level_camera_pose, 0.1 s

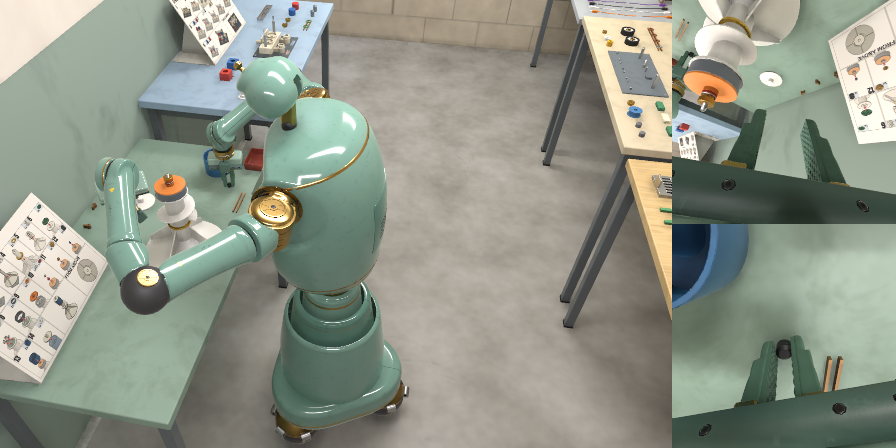R -368 1245 1531, 0 100 0, 100 0 5, 15. L -523 918 1073, -27 77 58, -91 0 -42, 36. Base. Camera 1992, 0 69 73, 100 0 0
R408811633500600500600500505015 L369730518473577558409500458036 B500500500

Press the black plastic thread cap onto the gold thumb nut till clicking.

R408804632500600500600500505000
